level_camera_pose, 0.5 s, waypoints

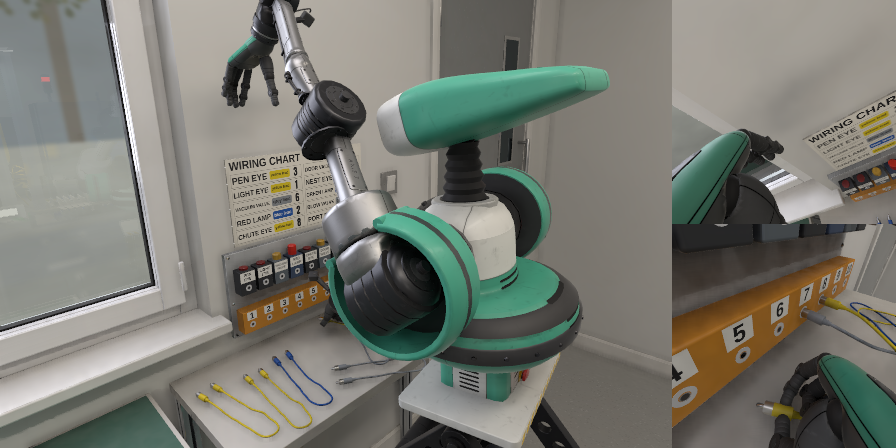R -60 639 1168, -47 85 23, 46 2 89, 2, tips 17 34 106, 20 57 108, 7 45 62, -10 43 56, -22 42 51. L -178 -24 982, -2 100 2, 79 3 -61, 96, tips 15 12 123, 21 -106 124, 4 -106 125, -13 -107 122, -28 -104 102. Base. Camera 666, -1 27 96, 100 5 0
R485660542453585523546502589002t500500500i500500500m500500500r500500500l500500500 L456494496498600502579503439096t500500500i500500500m500500500r500500500l500500500 B500500500

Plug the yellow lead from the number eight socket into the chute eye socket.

R487652538461586531568505573000t503517490i502483489m500500501l501500500
